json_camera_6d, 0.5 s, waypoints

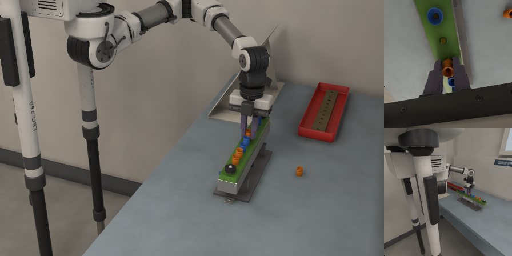R 161 16 1402, -1 88 47, 93 18 -32, 17. Base. Camera 797, 3 -88 -47
{"arm": {"position": [0.161, 0.016, 1.402], "rotation": [0.368, -0.436, 0.821, 0.930, 0.181, -0.320], "gripper": 0.017}, "base": [0.000, 0.000, 0.000]}

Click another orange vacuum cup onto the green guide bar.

{"arm": {"position": [0.165, 0.017, 1.409], "rotation": [0.359, -0.441, 0.823, 0.933, 0.188, -0.306], "gripper": 0.000}, "base": [0.000, 0.000, 0.000]}
